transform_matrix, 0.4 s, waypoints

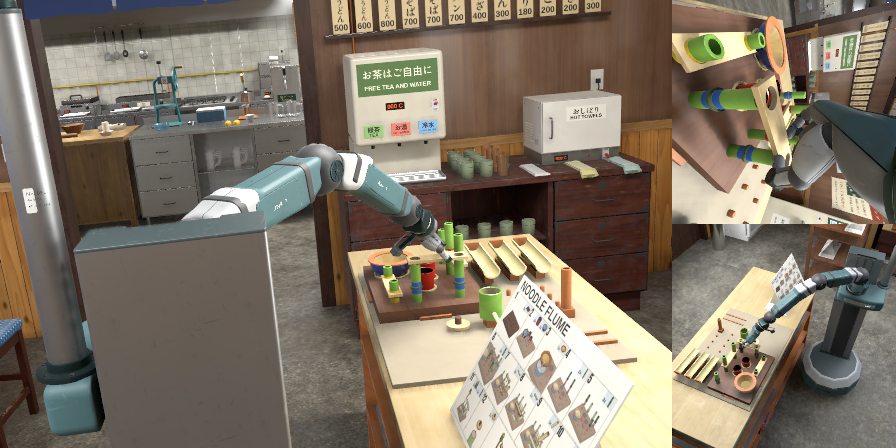R 658 -562 148, -1 -63 -78, 100 -5 3, 19, tips 17 23 107, 17 69 108, 6 45 62. Base. Camera -1006 -117 736, 96 -10 -27, -12 -99 -8
matrix: 0.060 0.998 -0.009 0.658 0.775 -0.052 -0.630 -0.562 -0.629 0.031 -0.777 0.148; gripper: 0.019; thumb: 0.017 0.023 0.107; index: 0.017 0.069 0.108; middle: 0.006 0.045 0.062
base: 0.000 0.000 0.000

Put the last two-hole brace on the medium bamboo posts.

matrix: 0.058 0.998 -0.010 0.659 0.777 -0.051 -0.628 -0.562 -0.627 0.029 -0.778 0.139; gripper: 0.004; thumb: 0.016 0.028 0.104; index: 0.018 0.061 0.105; middle: 0.006 0.045 0.063
